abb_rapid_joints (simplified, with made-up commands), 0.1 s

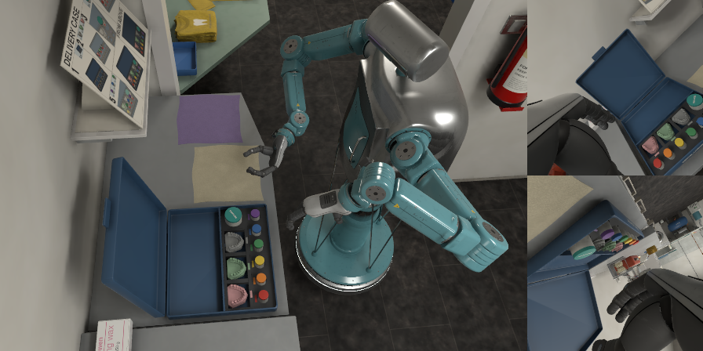R joints 62 24 -99 110 -42 -41 -11, 472 82 189, 95 26 19, -19 93 -33, 36, tips 16 21 124, 21 72 125, 4 72 125. L joints 57 110 -18 124 105 -78 26, 329 416 419, 0 0 -100, -100 0 0, 96, tips 15 12 123, 21 -106 124, 4 -106 125. Torso joints 378. Base. Camera 523 939 1454, -6 -54 -84, -100 6 4
T_ROB_R: MoveAbsJ [62.0,23.6,-98.8,109.7,-42.0,-41.5,-11.3], v10, fine, tool0;
T_ROB_R: g_MoveTo 36.2;
T_ROB_R: Set_thumb [15.6,21.0,124.3];
T_ROB_R: Set_index [21.2,72.3,125.4];
T_ROB_R: Set_middle [3.7,72.1,125.2];
T_ROB_L: MoveAbsJ [56.7,109.9,-17.7,123.6,105.4,-78.4,26.3], v10, fine, tool0;
T_ROB_L: g_MoveTo 96.0;
T_ROB_L: Set_thumb [15.1,12.0,123.1];
T_ROB_L: Set_index [21.2,-105.6,124.2];
T_ROB_L: Set_middle [4.1,-106.2,125.3];
Set_torso [378.3];
Set_base [0.0,0.0,0.0];

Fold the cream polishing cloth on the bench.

T_ROB_R: MoveAbsJ [62.4,23.5,-91.5,104.6,-24.5,-48.7,2.7], v600, fine, tool0;
T_ROB_R: g_MoveTo 36.0;
T_ROB_R: Set_thumb [15.6,20.5,124.3];
T_ROB_R: Set_index [21.2,71.7,125.4];
T_ROB_L: MoveAbsJ [56.9,110.0,-18.1,123.7,105.4,-78.2,26.2], v20, fine, tool0;
Set_torso [379.2];
Set_base [0.1,0.0,0.0];
